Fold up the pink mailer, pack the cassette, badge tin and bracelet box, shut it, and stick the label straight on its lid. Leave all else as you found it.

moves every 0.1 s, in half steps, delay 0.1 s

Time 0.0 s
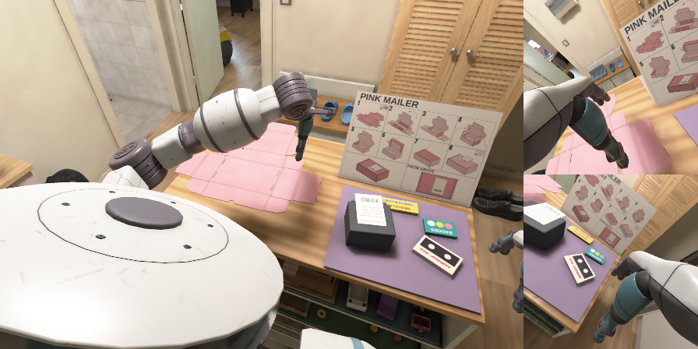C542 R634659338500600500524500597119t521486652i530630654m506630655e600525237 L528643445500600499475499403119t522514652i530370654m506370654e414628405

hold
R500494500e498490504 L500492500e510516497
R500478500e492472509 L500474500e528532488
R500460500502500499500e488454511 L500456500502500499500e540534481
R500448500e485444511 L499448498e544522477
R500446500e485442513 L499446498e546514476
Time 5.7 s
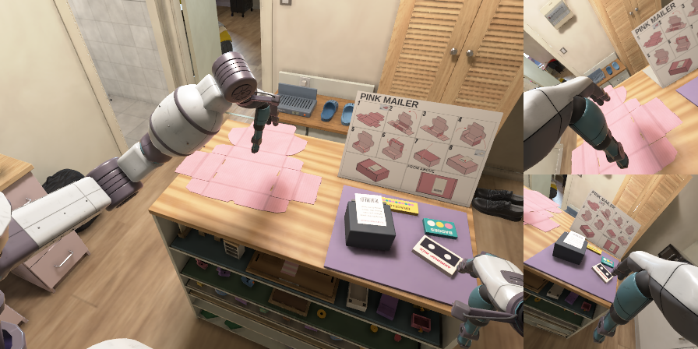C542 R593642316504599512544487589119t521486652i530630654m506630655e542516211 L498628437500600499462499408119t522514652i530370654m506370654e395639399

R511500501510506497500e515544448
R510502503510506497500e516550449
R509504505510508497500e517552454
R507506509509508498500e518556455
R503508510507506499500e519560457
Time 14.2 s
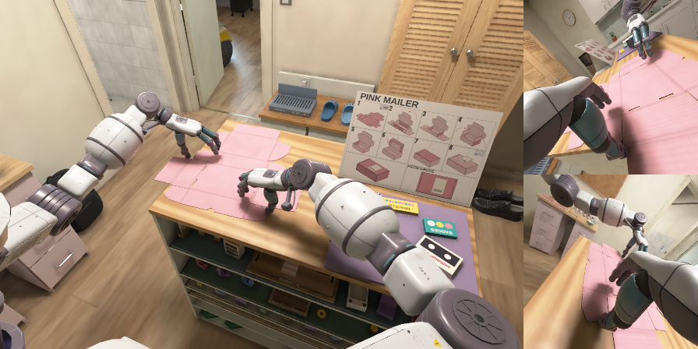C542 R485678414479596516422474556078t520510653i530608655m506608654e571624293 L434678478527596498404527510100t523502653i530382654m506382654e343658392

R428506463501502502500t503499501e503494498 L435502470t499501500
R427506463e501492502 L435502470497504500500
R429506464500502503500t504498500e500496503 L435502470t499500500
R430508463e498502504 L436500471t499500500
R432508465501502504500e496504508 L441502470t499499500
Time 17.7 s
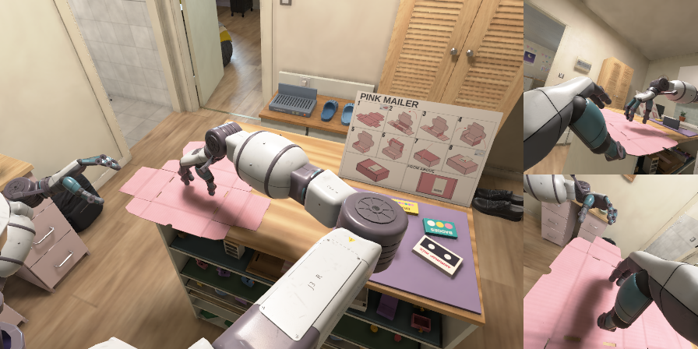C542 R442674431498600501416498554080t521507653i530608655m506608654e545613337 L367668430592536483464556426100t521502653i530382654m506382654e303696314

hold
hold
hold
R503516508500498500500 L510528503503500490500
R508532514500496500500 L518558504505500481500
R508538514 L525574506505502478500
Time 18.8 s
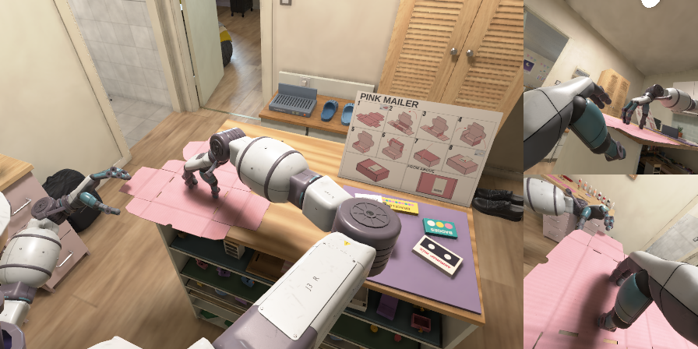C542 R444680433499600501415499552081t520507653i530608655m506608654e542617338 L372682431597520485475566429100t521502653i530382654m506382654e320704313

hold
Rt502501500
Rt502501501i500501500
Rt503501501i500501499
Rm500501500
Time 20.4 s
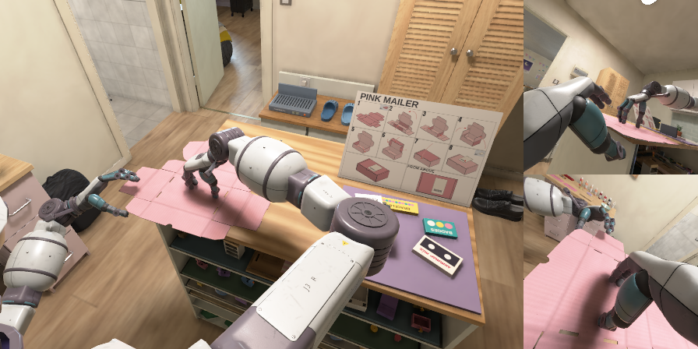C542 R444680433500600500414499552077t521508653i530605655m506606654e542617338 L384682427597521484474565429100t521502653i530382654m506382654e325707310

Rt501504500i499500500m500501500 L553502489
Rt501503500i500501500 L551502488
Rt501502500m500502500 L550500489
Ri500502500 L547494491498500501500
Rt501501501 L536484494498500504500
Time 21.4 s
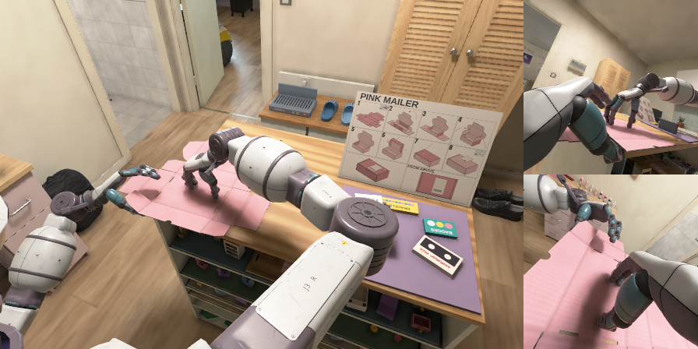C542 R444680433500600500414500552078t520507653i530604655m506607654e542617338 L402673424593534483466557425104t518506652i530382654m506382654e319704311

L531472516489498534500t506494502
L532476521490498536500t507493502
L533480522493498536500t507491502
L534482524494496538500t508489503
L535486528497498538500t508489503
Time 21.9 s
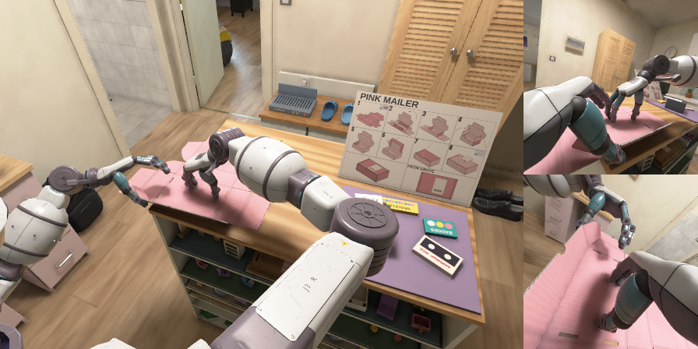C542 R444681433499600500414499551080t520506653i530604655m506607654e542617338 L409668428576561479449537422103t520505653i530382654m506382654e302690330

L536488533500502538500t506490502
L535496541501504537500t504492501
L534502550503500533500
L529512553502494529500t500494501
L522522554500492520500t499493501
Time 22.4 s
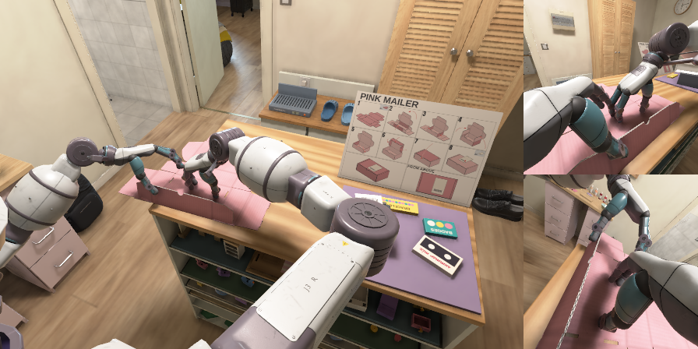C542 R444681433499600500414499552079t520507653i530606655m506607654e542617338 L417668438554582479440520423100t527502654i530382654m506382654e302677353

L514506540500494513500t497493501
L499460518t496493500
L480434510497494500500t495493500e495480519
L463444521489488493500t496496500
L448468538481482489500t497501500
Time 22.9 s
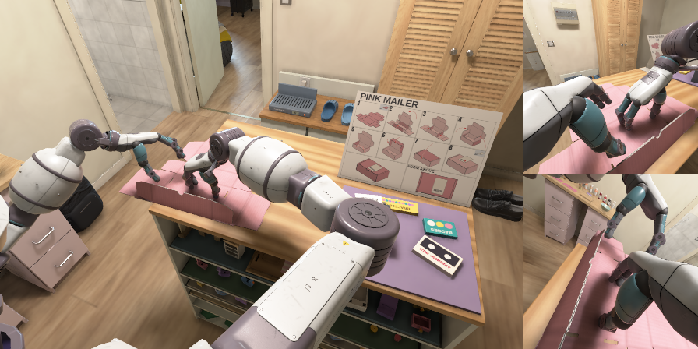C542 R444681433499600500414499552079t520507653i530606655m506607654e542617338 L414659443552583480444515418093t522496654i530382654m506382654e303672360

L437486550477478487500t499505499
L434496555474478487500t500506499
L434498555474476487500
L451504554473478488500
L478514553470482491500
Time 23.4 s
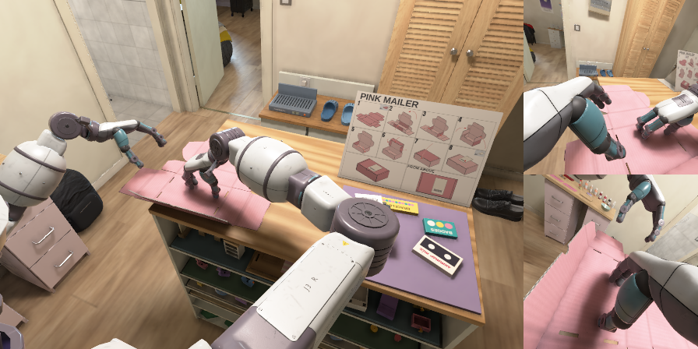C542 R444681433499600500414499552079t520507653i530605655m506607654e542617338 L398656456566570474464499407099t521501653i530382654m506382654e300670359

L498520555467486493500
L506522556467486493500
L503522556467486493500
L502522557468486492500
L502522557469486494500
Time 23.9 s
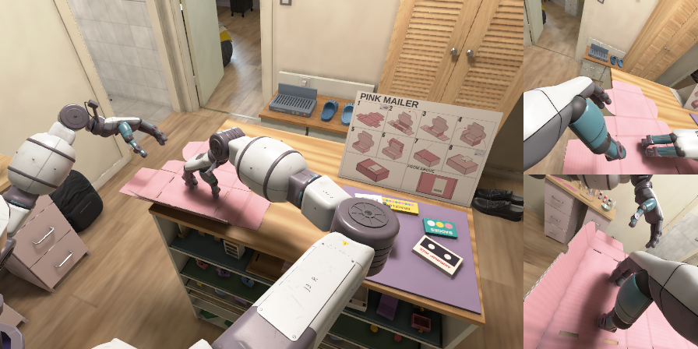C542 R444681433499600500414499552079t520507653i530605655m506607654e542617338 L398660470575554463474472407099t521502653i530382654m506382654e309668369

L502524557468486495500
L502526557468486495500
L502528552468486492500
L505542545468488492500
L504560538467494490500
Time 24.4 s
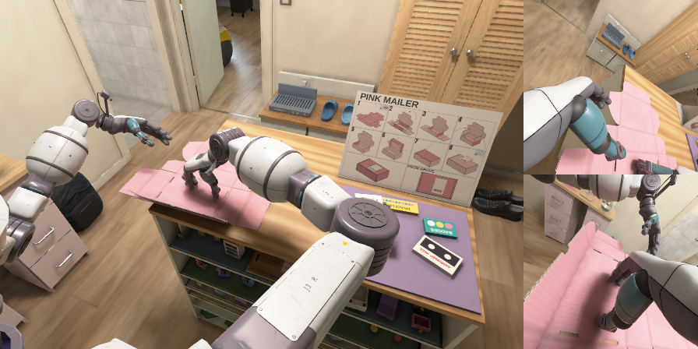C542 R444681433499600500414499552079t520507653i530605655m506607654e542617338 L399666483583536458481446418099t521502653i530382654m506382654e319665378

L504576530467498488500
L503584526469500486500
L504568518475500491500
L502534509
L500508503
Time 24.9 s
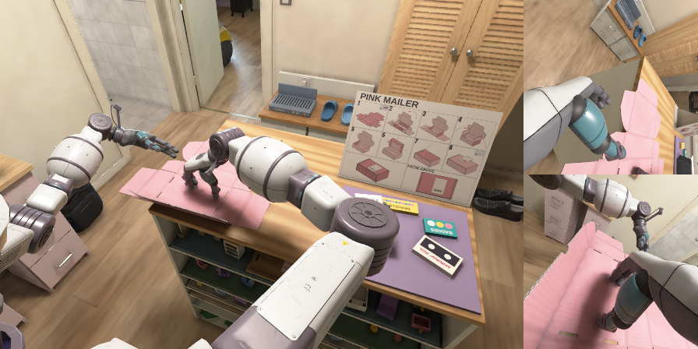C542 R444681433499600500414499552079t521507653i530605655m506607654e542617338 L400681488586517451475430433099t521502653i530382654m506382654e329664383

hold
hold
L501504504
hold
L502506506
hold
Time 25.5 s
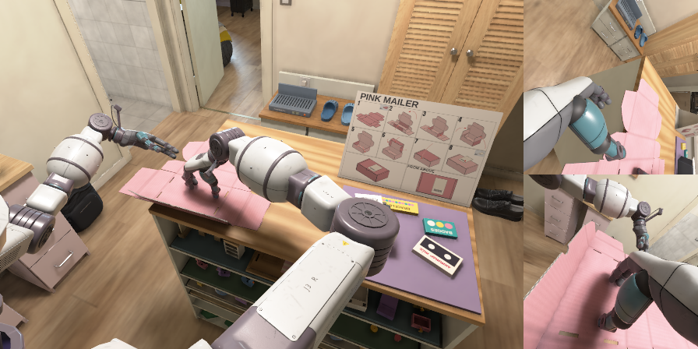C542 R444681433499600500414499552079t520507653i530605655m506607654e542617338 L400682488586518452476431432099t521502653i530382654m506382654e329665383

hold
hold
L525506493
L551506480
L561508475
L560504476
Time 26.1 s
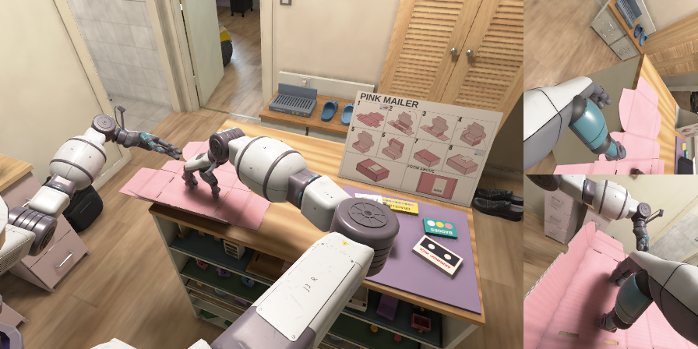C542 R444681433499600500414499552079t520507653i530605655m506607654e542617338 L407682485586518452476431432099t521502653i530382654m506382654e331668381

L557500478
L551490480503500498500
L533476487506500498500
L514460492510500497500
L505452491516502498500i500501500
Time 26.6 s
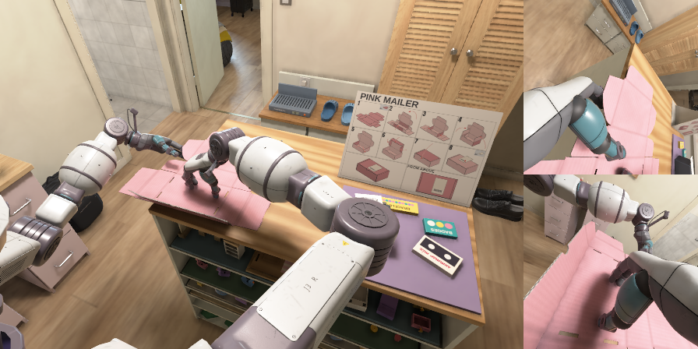C542 R444681433499600500414499552079t520507653i530605655m506607654e542617338 L419678479586519453476433430100t521502653i530382654m506382654e332672378

L509460483519502498500
L520472467523504494500
L526486452529506492500i501502501
L515498445534508491500
L499508444535510490500
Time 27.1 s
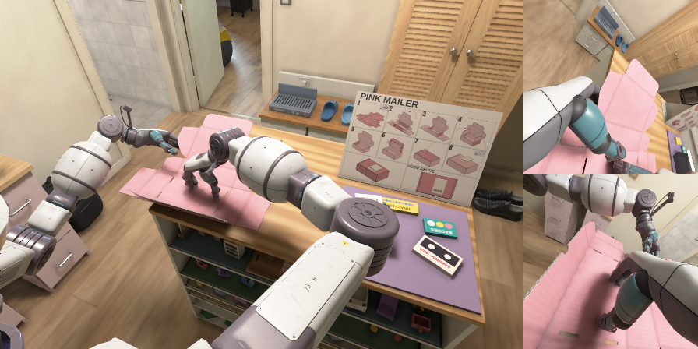C542 R444681433499600500414499552079t520506653i530605655m506607654e542617338 L422669470586526456472451417101t521502653i529380654m506382654e327679369

L491514446535510490500i501504501
L489518447534510491500
L490518455534508491500i500504501
L490518462534508491500i500504501
L490518467534508491500
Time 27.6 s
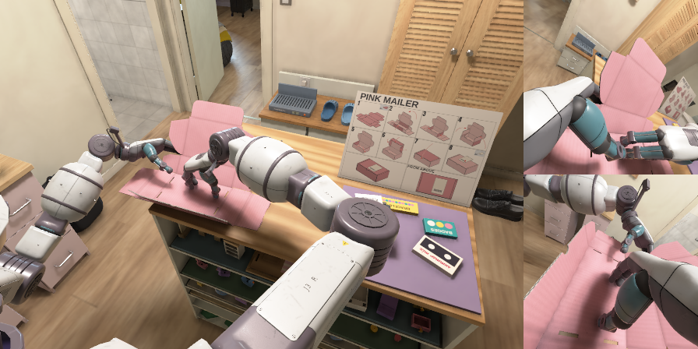C542 R444681433499600500414499552079t520506653i530605655m506607654e542617338 L419672457585534460464483408100t521502653i530381655m506382654e322689354

L491518469534508491500i500504500
L493518472534510491500
L497516477534510491500
L498514481534510491500
L502514483534510491500
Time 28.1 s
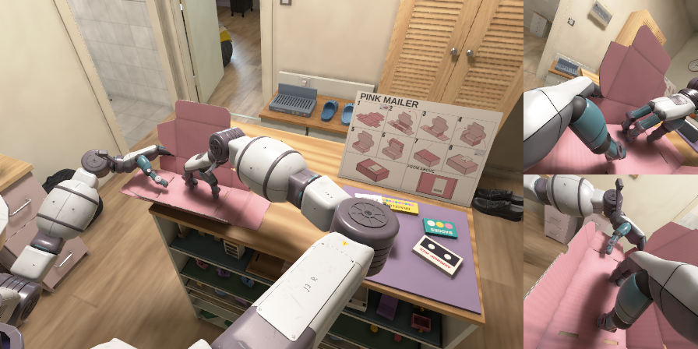C542 R444681433499600500414499552079t520506653i530605655m506607654e542617338 L417675450585539466457516411099t521502653i530383654m506382654e324696344

L514508492531512491500
L527506499527512492500i500502501
L524516501522510495500
L513530500516508498500i500500501
L506542498513508500500
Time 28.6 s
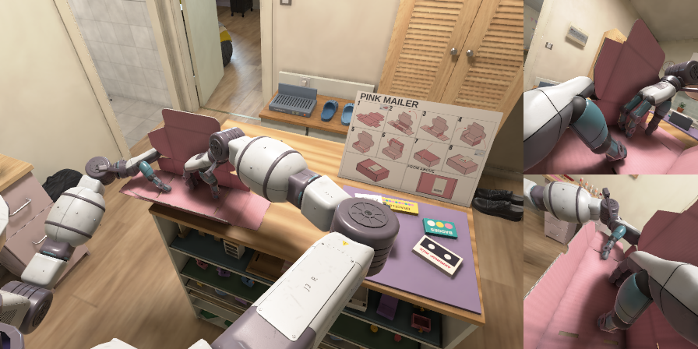C542 R444681433499600500414499552079t520506653i530605655m506607654e542617338 L420677448585541468452540422097t527501653i530384655m506382654e331698343

L509548495511506501500t490503500i500499500
L512544499508502501500
Lt485510499
L514538499t477512498i501501499
Lt474514497
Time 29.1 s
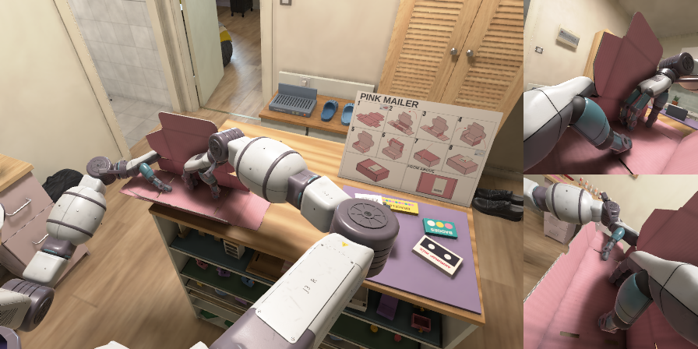C542 R444681433500600501415499552080t519507653i529606654m506608654e542617338 L419679448583545467448543426091t538493654i530383655m506382654e330697345

R500524500t502505500i500497500m500496500 Lt471515496
R495496491t503514500i500491500m500494500e513492490 Lt468517495i500499500
R490464477t503524499i500485499m500490499e520474487 Lt466518494
R495432474t503530497i500480498m500488499e525464483 Lt463518494
R505426468502500503500t502525496i500482498m500487499e531466475 Lt461518493
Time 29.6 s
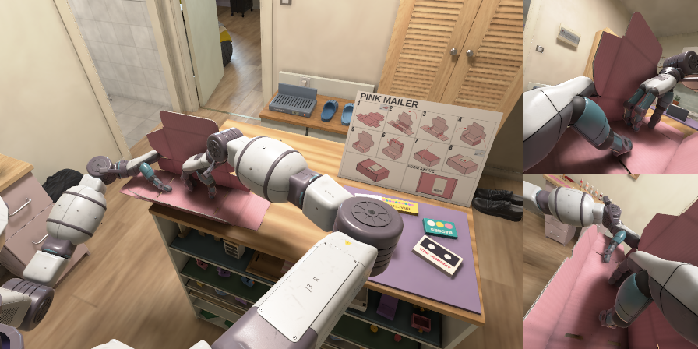C542 R442675429499600501415498552052t522524652i529594654m506600653e545612336 L419679448583545467448542425094t537496654i530382654m506382654e330697345

R536448464508500514500t499492501i501502501m500501501e555496441 Lt461519492
R566470461514502527500t499487503i501505502m500502501e577528404 Lt463521492
R587484459518502532500t499490503i500502501m500500501e583546379 Lt462522491
R593490457518502532500t500503501i500493500m500493500e573552373 Lt461522490
R593496463518502532500t500509500i500490500m500490500e561556373 Lt461523489
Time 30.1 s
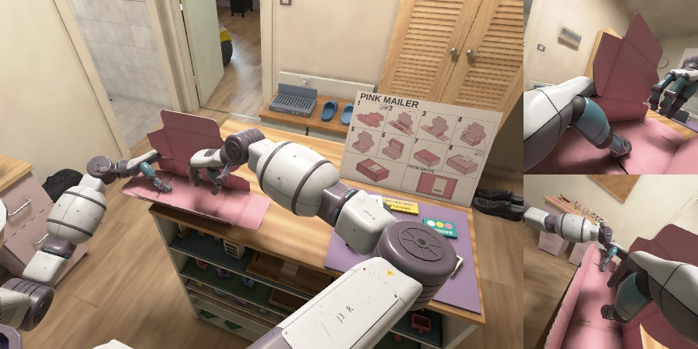C542 R455663418481597514417477551043t522527653i530587654m506594654e564618311 L419678448584544467449541424095t534497654i530382654m506382654e330697345

R592502468518504532500t500511500i500490500m500489500e546560377 Lt460522489i500500501
R566506484512504521500t500511500m500489500
Rt500509500i500495500m500489500 Lt461522488
R503508508t500503500i500496500m500495500 Lt470515494i499500500
Rt500502500m500495500 Lt484504499i500502500m500502500
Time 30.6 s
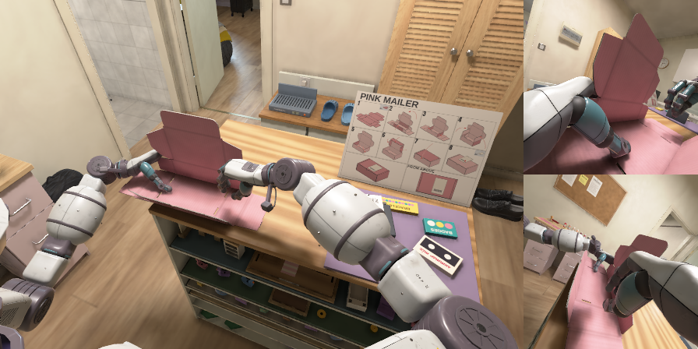C542 R470662412464590525425457549014t522541653i530575655m506577654e570626293 L419678448584543467449540424096t533498654i530382655m506382654e330698345

Rt500507497i500495498m500498499 Lt487497500i500505500m500503500
Rt501517494i500490496m500495498 L512540496510502497500t487495500i500506501m500504500
Rt500499500i500501500m500501500 Lt485499500i500503500m500502500
Rt500500501i500500501m500499500 Li500503500m500503500
Rt500499500i500500501 Lt483502500i500501500
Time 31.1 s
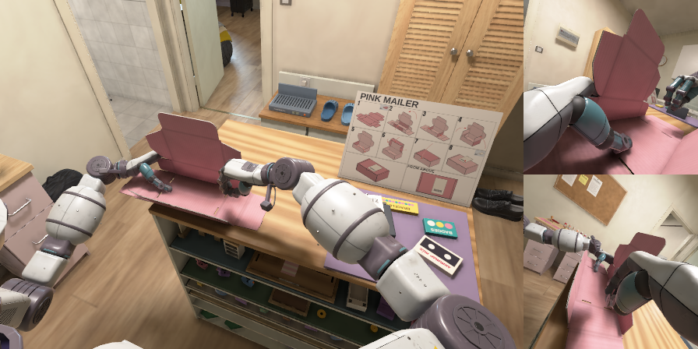C542 R470662412465590524425457550003t522549651i530570653m506573653e570626293 L419679448583546468448543426086t539492654i530386655m506385654e330697344

Rt500498501i500501501m500500501 L502504506498500501500i500501500
Rt500498501i500501501m500500501 Li500501500m500501500
Ri500501500 Lt486502499i500502500m500501500
Rm500499500
Lt489500499i500502500m500502500
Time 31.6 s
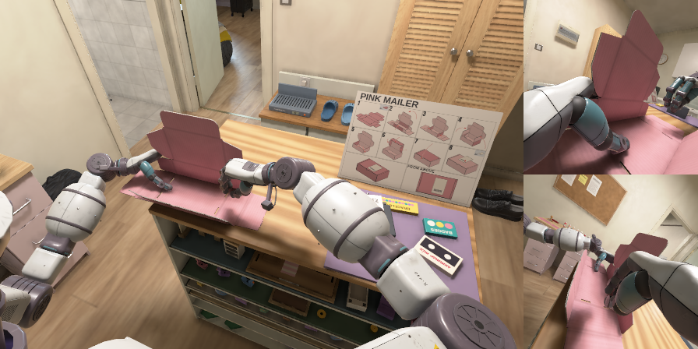C542 R471662412464590524425457550005t522546652i530570654m506573654e570626293 L419678449582547467446541426084t533492654i529388655m506388654e329697346

R519506498502506503500t500497501i500503501m500501500 L506520498503498495500t489501500
R552514495506514508500m500501500 L512536496505498493500i500500499
R580524495509524511500 L513540494505500493500t489503500
R589536504510530515500e516520424 L515536493
R581542528508524514500 L515536496
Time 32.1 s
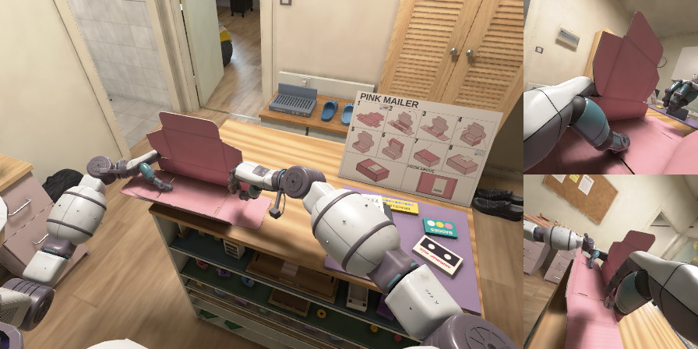C542 R482664412463587533434450557009t522544653i530573655m506573654e573630280 L419679448583545468448544427079t536488654i529388654m506389654e330698344

R565542561507514509500 Lt486508500
R551540584509508508500 Li500500501
R540538596508504507500e460562552
R526530579507502505500e466544550
R512514541 L515534496501500494500
